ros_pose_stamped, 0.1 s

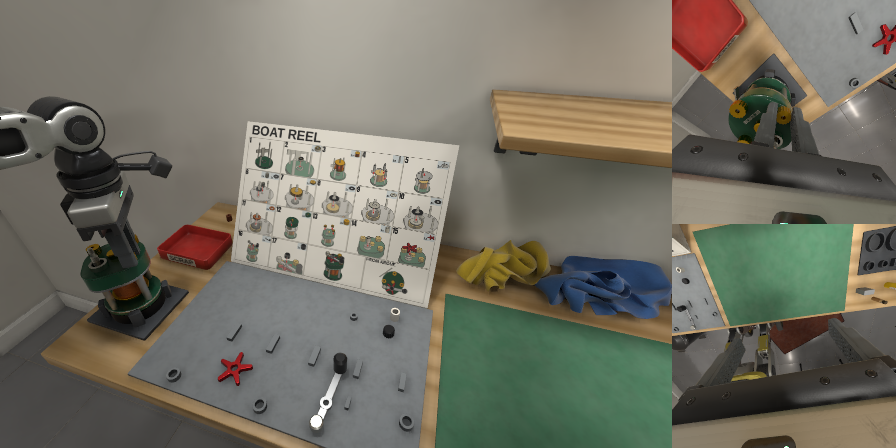R 370 -330 363, 0 0 -100, 0 -100 0, 110. L 438 432 137, 0 0 -100, -85 -53 0, 19. Base. Head 13 36. Camera 125 20 482, 79 18 -58, 23 -97 0
right_pose: {position: {x: 0.3697, y: -0.3301, z: 0.3629}, orientation: {x: -1.000, y: 0.000, z: 0.000, w: 0.000}}
right_gripper: {position: 0.1100}
left_pose: {position: {x: 0.4385, y: 0.4317, z: 0.1374}, orientation: {x: -0.875, y: 0.485, z: -0.001, w: 0.000}}
left_gripper: {position: 0.0188}
base: {forward: 0.0000, left: 0.0000, turn_left: 0.000}
head: {pan: 0.229, tilt: 0.621}

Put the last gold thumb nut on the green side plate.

right_pose: {position: {x: 0.3699, y: -0.3301, z: 0.3627}, orientation: {x: -1.000, y: 0.000, z: 0.000, w: 0.000}}
left_pose: {position: {x: 0.4365, y: 0.4313, z: 0.1364}, orientation: {x: -0.734, y: 0.679, z: -0.001, w: 0.000}}
left_gripper: {position: 0.0000}
base: {forward: -0.0001, left: 0.0001, turn_left: 0.000}
